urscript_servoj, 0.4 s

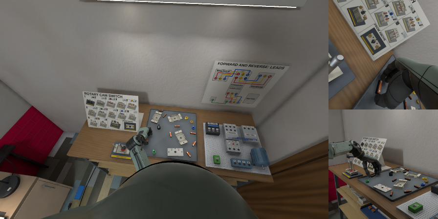R joints -40 1 87 -34 -59 30, 512 236 15, 12 -27 -96, 96 27 4, 49, tips 19 22 149, 27 90 150, 5 90 150, -16 90 145. Torso joints 844. Base. Camera 103 16 953, 60 13 -79, 21 -98 0
servoj([-0.7015, 0.0136, 1.5107, -0.5870, -1.0327, 0.5160])
rq_move(147)
set_thumb([0.019, 0.022, 0.149])
set_index([0.027, 0.090, 0.150])
set_middle([0.005, 0.090, 0.150])
set_ring([-0.016, 0.090, 0.145])
set_torso([0.844])
set_base([0.000, 0.000, 0.0000])

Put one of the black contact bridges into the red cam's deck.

servoj([-0.7010, 0.0180, 1.4872, -0.5931, -1.0156, 0.5284])
rq_move(146)
set_thumb([0.020, 0.022, 0.149])
set_middle([0.005, 0.091, 0.150])
set_base([0.000, 0.000, -0.0001])
